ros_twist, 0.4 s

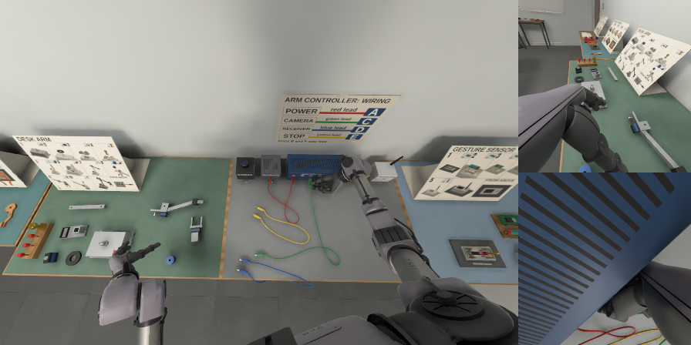R 435 -375 839, 26 92 -29, -26 -23 -94, 2, tips 11 38 124, 21 55 126, 5 55 126, -12 43 55, -28 41 50. L 367 370 993, 54 -29 -79, -28 -95 15, 96, tips 15 12 123, 26 -105 124, 5 -106 125, -16 -106 122, -40 -102 103. Base. Head -18 65. Camera 218 -19 1656, 40 -13 -91, -31 -95 0

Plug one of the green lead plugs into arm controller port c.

right_twist: {linear: {x: 0.027, y: -0.008, z: 0.007}, angular: {x: 0.00, y: 0.00, z: 0.00}}
right_gripper: {position: 0.000}
right_thumb: {thumb_x: 0.002, thumb_y: 0.009, thumb_z: -0.009}
right_index: {index_x: -0.001, index_y: -0.003, index_z: -0.003}
right_middle: {middle_x: 0.000, middle_y: -0.004, middle_z: -0.004}
right_ring: {ring_x: 0.000, ring_y: 0.000, ring_z: 0.000}
right_little: {little_x: 0.000, little_y: 0.000, little_z: 0.000}
left_twist: {linear: {x: 0.000, y: 0.000, z: 0.000}, angular: {x: 0.00, y: 0.00, z: 0.00}}
left_gripper: {position: 0.096}
left_thumb: {thumb_x: 0.000, thumb_y: 0.000, thumb_z: 0.000}
left_index: {index_x: 0.000, index_y: 0.000, index_z: 0.000}
left_middle: {middle_x: 0.000, middle_y: 0.000, middle_z: 0.000}
left_ring: {ring_x: 0.000, ring_y: 0.000, ring_z: 0.000}
left_little: {little_x: 0.000, little_y: 0.000, little_z: 0.000}
cmd_vel: {linear: {x: -0.001, y: 0.000}, angular: {z: -0.002}}
head: {pan: 0.00, tilt: 0.00}
